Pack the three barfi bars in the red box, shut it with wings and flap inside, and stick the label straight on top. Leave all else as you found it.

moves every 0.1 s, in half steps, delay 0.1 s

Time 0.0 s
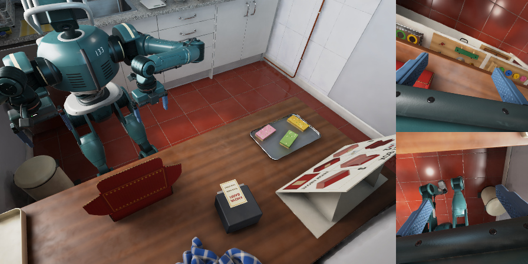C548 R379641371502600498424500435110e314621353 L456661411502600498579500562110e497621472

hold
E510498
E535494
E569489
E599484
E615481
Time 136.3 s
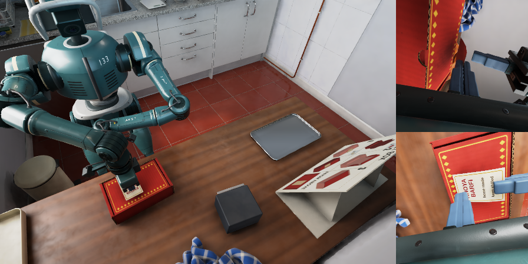C548 R449665336498600499444500583000e376603359 L440671344550521416511402483000e482652416

R498516499 L500512500
R498514499 L500510500
R501514498 L499510502
R501516498 L499510502
R500518500 L499508502
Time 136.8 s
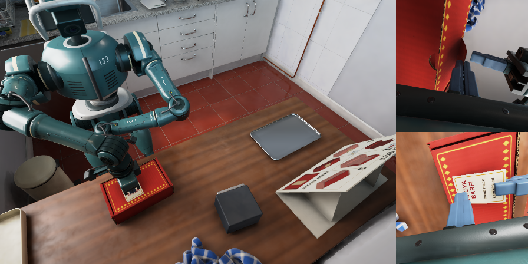C548 R448670336498600499444500583000e376605358 L440674344550521416511402483000e482654417

R499514502 L499508502
R500510500 L499508502
R500508500 L499506502
L499504502
R502502501
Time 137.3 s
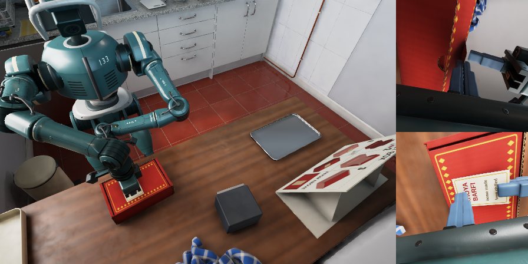C548 R448673336498600499444500583000e376606358 L440676345550521416511402483000e481655417

L500502500
hold
hold
R497504501
R496510503
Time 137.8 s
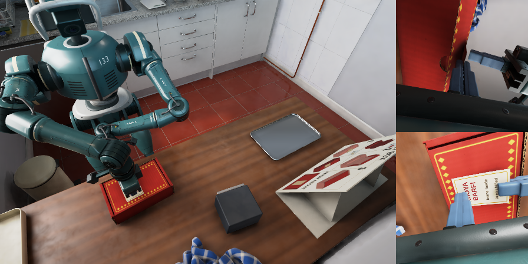C548 R449673336498600499444500583000e376606358 L440676345550521416511402483000e481655417

R496514503
R497514501
R500514500
R500512500
R500508500
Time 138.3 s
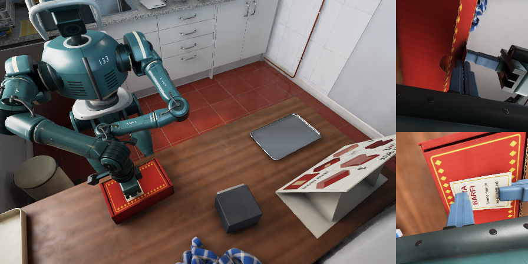C548 R448676336498600499444500583000e376607357 L440676345550521416511402483000e481655417

R500506500
R501506498
R501508498
hold
R499510497
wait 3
L499498502500500500514
L499496502500500500508
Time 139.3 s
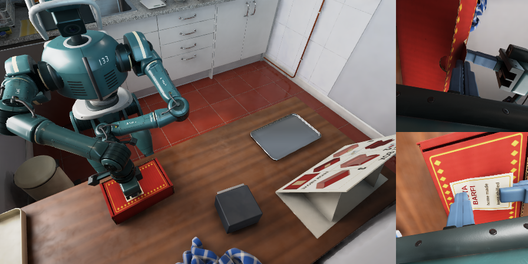C548 R448677336498600499444500583000e376608357 L440676345550520416511402483004e481655417

L499496502
L499498502
L498498504
L496498507
L494498508
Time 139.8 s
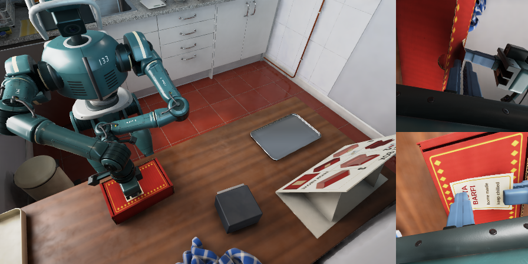C548 R448677336498600499444500583000e376608357 L439675346550520416511402483006e481655417

L493500510
L492498511
L492498514
L495498513
L496498512
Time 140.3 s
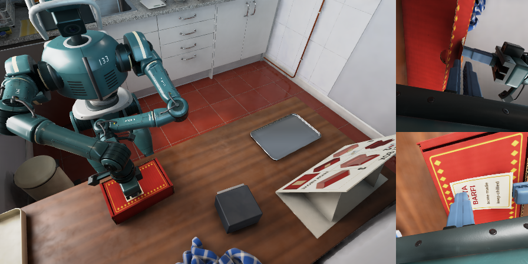C548 R448677336498600499444500583000e376608357 L437675349550520416511402483006e481655417

L498498508
L499500502e500494496
hold
hold
hold
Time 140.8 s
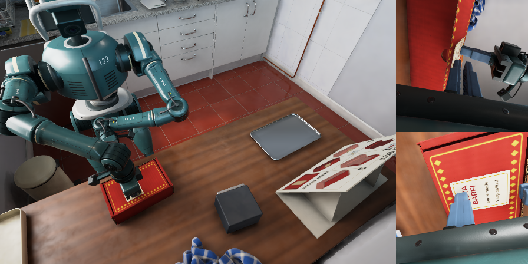C548 R448677336498600499444500583000e376608357 L437674351550520416511402483006e481655416

hold
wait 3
R498502499 L506500501500502500503
R498496499 L514496508502502501508
R497488501 L527490517502504501500
R496484507 L540486523502508501507
